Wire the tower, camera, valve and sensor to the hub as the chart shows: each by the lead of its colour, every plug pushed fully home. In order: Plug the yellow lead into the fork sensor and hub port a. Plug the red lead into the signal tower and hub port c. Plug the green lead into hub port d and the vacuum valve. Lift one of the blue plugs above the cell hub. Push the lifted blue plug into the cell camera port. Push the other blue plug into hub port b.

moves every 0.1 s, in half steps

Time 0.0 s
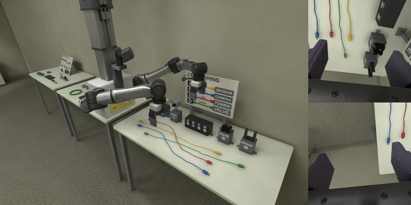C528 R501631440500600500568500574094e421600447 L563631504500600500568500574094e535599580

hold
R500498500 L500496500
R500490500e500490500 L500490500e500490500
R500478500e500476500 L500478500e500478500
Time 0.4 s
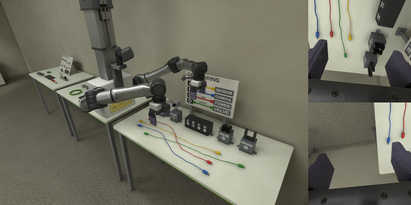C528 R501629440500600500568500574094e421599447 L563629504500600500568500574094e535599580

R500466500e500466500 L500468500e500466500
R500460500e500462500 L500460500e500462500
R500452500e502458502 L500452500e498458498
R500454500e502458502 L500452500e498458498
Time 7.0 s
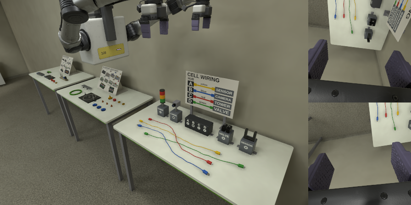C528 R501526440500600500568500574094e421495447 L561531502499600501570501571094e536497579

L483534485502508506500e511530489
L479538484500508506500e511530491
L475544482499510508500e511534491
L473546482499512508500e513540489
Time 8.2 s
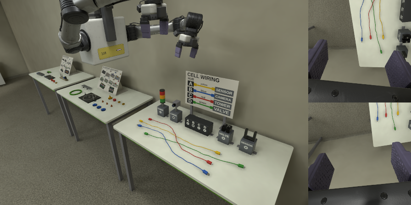C528 R501527440500600500568500574094e421496448 L538565491477597499585521548094e543530573

Re500500498 L454554492489512515500e504582502
L456552494489510515500e500582504
L458552499489508515500e495588508
L458548503487506515500e493588513
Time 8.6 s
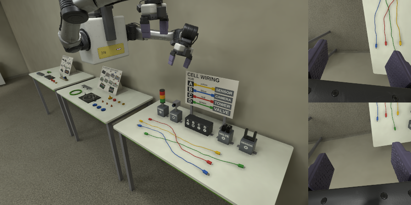C528 R501526440500600500568500574094e421495447 L528576491465594493585535539094e543548573

L463544507485504515500e491588517
L469542510485502515500e486588523
L473540512485498513500e480590524
L477538516483496513500e475592530
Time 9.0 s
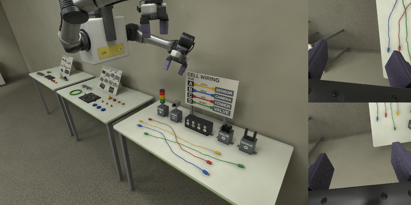C528 R501526440500600500568500574094e421496447 L521585493456588481581548534094e540568578

L482538523483494513500e471590536
L492538527485490513500e467588541
L497538532485486511500e462584545
L501538538485484509500e458580549
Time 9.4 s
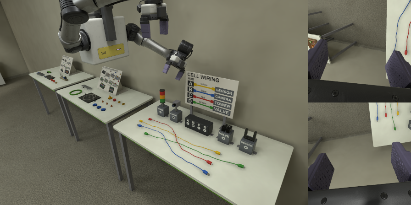C528 R501526440500600500568500574094e421496447 L520593500451581467573559534094e533587587

L507538543487482507500e454576552
L510540547490480505500e449570554
L510544553492480503500e445566556
L509550557494480502500e441564557
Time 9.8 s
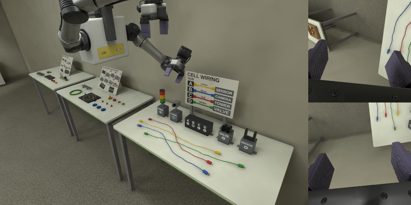C528 R501526440500600500568500574094e421496447 L522602511454576453565564540094e522603600

L505556559496480498500e435560555
L499562560500482494500e431554555
L493566560505484492500e427548552
L489570561507484491500e422546550
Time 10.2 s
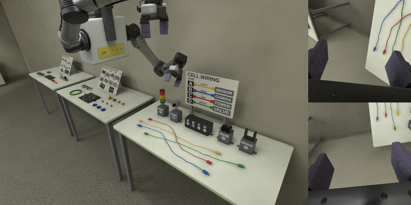C528 R501526440500600500568500574094e421496447 L522616524464578448562561549094e507615612

L483570563509486491500e418542549
L478568566511488489500e418534547
L476566568513488487500e414528547
L474562572515488489500e414522547
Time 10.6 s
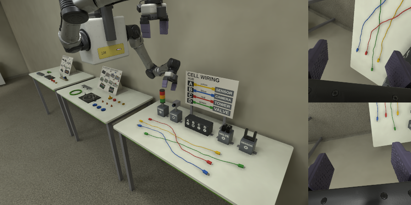C528 R501526440500600500568500574094e421496447 L517631539476584452561551560094e489623623

L474556574515488489500e418516545
L474552578517490489500e418510545
L474546578519490490500e422504542
L475540580519490492500e424498542
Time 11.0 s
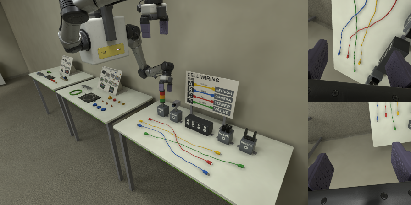C528 R501526440500600500568500574094e421496447 L512642557487592462560538571094e471625633

L476534578519490492500e429496538
L476528576519490492500e433492537
L476522574519492494500e437488535
L476518574521494494500e443486531
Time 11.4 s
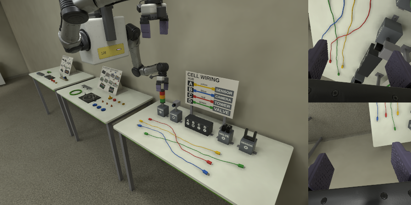C528 R501526440500600500568500574094e421496447 L507648574495597474556524579094e455624642

L478514570521494494500e447484530
L479510564519494494500e452484526
L481508559516494495500e456484524
L482506553514496497500e460484521
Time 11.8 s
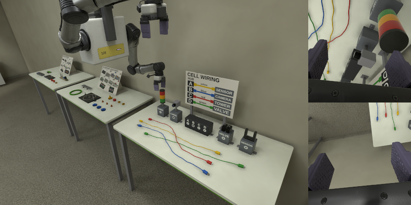C528 R501526440500600500568500574094e421496447 L502650588500599487553511584094e444620648

L484502547512496497500e464484517
L485500541512496497500e471486516
L487500535510498497500e477488514
L492500527508498497500e481490510
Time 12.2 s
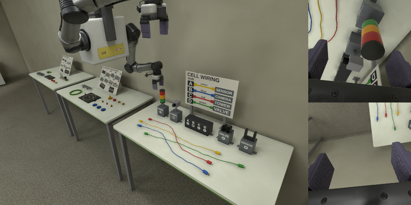C528 R501526440500600500568500574094e421496447 L499650597503600496552503586094e438617651

L494500520506498498500e488494505
L495500512504500500500e492496503
L498500506
hold
